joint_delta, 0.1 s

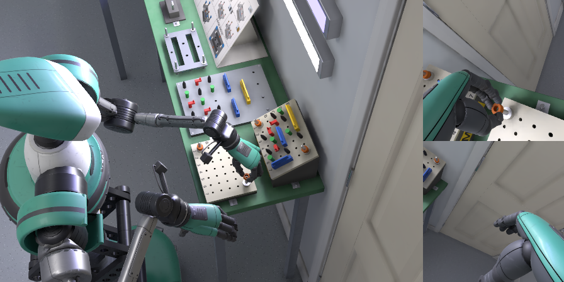R joints 101 84 -71 144 -99 87 -120, 350 -225 340, 0 0 -100, 100 0 0, 96, tips 15 -12 123, 21 106 124, 4 106 125, -13 107 122, -28 104 102. L joints 21 14 -26 103 24 -76 -3, 495 62 65, -1 0 -100, -83 55 1, 10, tips 15 -34 124, 24 -60 125, 6 -60 125, -10 -43 56, -22 -42 51. Torso joints 332. Base. Camera 336 -831 1652, 4 55 -84, 99 -14 -4

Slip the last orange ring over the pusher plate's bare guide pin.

Rt500500500 L491500496484496524494490t501488496i499506498m500505498r499500501l501501501 B500500500
